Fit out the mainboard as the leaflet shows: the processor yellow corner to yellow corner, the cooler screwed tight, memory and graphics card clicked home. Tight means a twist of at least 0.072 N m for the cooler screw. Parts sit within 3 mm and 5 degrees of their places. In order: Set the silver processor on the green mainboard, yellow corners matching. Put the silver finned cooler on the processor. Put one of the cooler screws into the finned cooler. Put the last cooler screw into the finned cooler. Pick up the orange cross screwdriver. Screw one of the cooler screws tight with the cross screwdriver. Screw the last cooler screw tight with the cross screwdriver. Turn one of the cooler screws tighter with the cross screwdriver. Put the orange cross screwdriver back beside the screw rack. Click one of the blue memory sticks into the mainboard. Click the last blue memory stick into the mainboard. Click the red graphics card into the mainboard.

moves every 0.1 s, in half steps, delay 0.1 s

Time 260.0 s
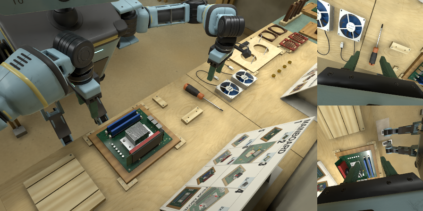C548 R455636364501600500432500574060e406596306 L566649427500600501435500424059e550617499

hold
hold
hold
hold
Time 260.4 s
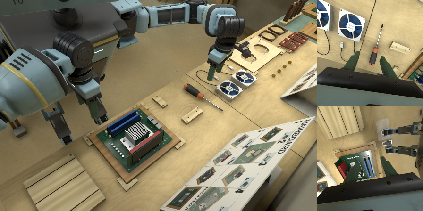C548 R455636364501600500432500574060e406596306 L566649427500600501435500424059e550617499

hold
hold
hold
hold
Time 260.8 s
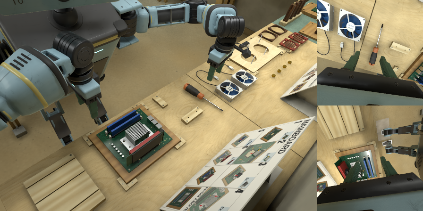C548 R455636364501600500432500574060e406596306 L566649427500600501435500424059e550617499

done
